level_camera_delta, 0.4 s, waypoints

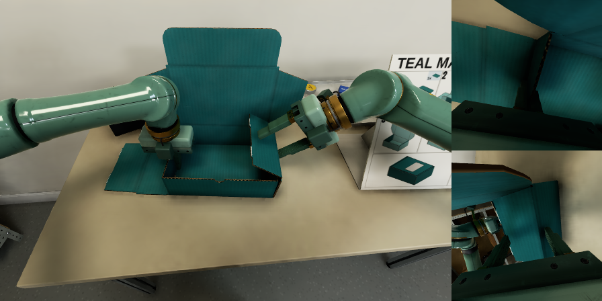R 107 349 314, -77 64 2, 64 77 -2, 72. L -131 440 323, 0 100 1, 100 0 -3, 3. Base. Head 0 50. Camera 455, 0 77 64, 100 0 0

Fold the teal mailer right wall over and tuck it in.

R502515501499500479500 L498513500498500500498 B500500500
